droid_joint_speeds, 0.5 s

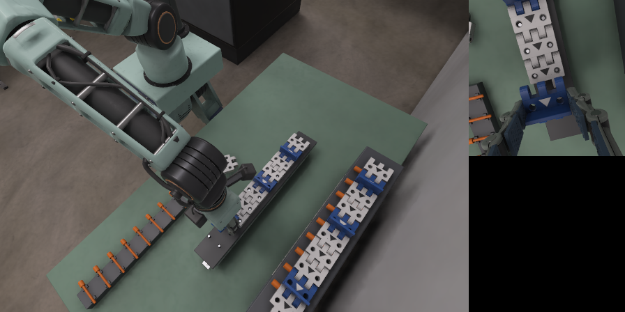R joints 72 45 62 106 -47 59 -82, 451 -219 135, 0 1 -100, 100 1 0, 55. Torso joints 380. Base. Camera 598 -273 708, -36 30 -88, 74 66 -8

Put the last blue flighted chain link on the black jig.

[-0.07, 0.10, -0.11, -0.05, -0.08, -0.05, 0.00, 0.68, 0.000, 0.000, 0.000, 0.000]
